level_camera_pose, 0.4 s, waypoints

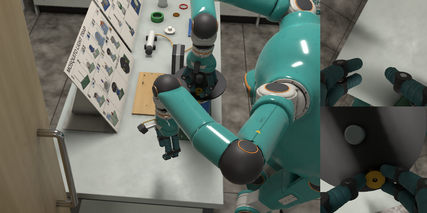R 127 924 1036, -1 100 0, 92 1 -40, 17, tips 0 -18 145, 12 17 146, -12 16 146. L 23 989 851, 0 100 0, -40 0 92, 30, tips 0 24 145, 12 -23 146, -12 -23 146. Base. Camera 1140, 1 69 72, 100 -1 0
R532731509499600500592501460017t500500500i500500500m500500500 L506747463500600500460500592030t500500500i500500500m500500500 B500500500

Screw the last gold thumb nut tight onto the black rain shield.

R532731509500600500526500404002t500512495i500492497m500492497
